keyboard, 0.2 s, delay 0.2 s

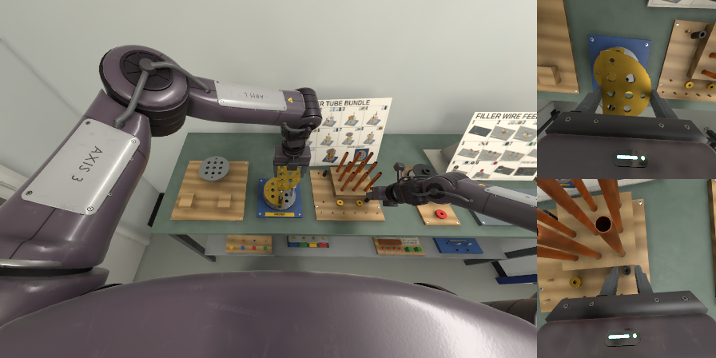R 423 638 347, 0 90 44, 100 0 -2, 29. L 73 526 373, 0 100 -1, 100 0 -2, 83. Base. Head 0 56. Camera 1560, 0 83 55, 100 0 0

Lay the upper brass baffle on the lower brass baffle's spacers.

L> a1 f7 x8
